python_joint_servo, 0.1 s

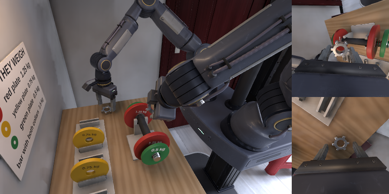R joints 11 46 12 91 -39 50 -15, 518 -226 38, 0 0 -100, 65 -76 0, 76. L joints -28 19 -21 118 39 48 142, 378 37 202, 1 -66 -75, 30 72 -63, 57. Torso joints 530. Base. Camera 542 418 521, -27 -78 -57, -95 30 4
right.servo_j([0.190, 0.809, 0.207, 1.585, -0.683, 0.867, -0.269])
right.gripper.move(0.076)
left.servo_j([-0.488, 0.328, -0.374, 2.068, 0.683, 0.832, 2.485])
left.gripper.move(0.057)
torso.move(0.530)
base.move(0.000, 0.000, 0.000)

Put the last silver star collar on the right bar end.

left.servo_j([-0.299, 0.347, -0.421, 2.054, 0.784, 0.994, 2.394])
left.gripper.move(0.048)
